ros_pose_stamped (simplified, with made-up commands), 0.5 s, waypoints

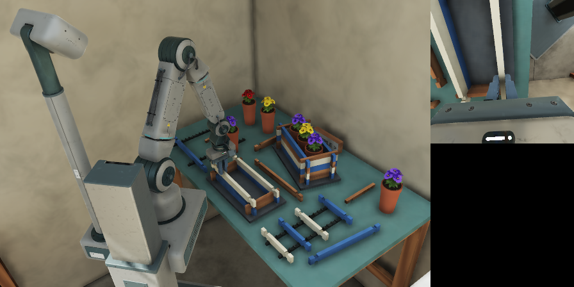R 364 -141 875, 1 1 -100, -72 70 0, 11. Base. Camera -830 -495 1913, 77 24 -59, 24 -97 -9
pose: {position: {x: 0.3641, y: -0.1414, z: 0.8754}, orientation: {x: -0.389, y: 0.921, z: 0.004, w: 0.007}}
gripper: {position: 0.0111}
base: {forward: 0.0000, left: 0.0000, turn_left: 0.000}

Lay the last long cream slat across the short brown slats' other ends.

pose: {position: {x: 0.3629, y: -0.1411, z: 0.8562}, orientation: {x: -0.390, y: 0.921, z: 0.006, w: 0.009}}
gripper: {position: 0.0069}
base: {forward: 0.0001, left: 0.0000, turn_left: 0.000}
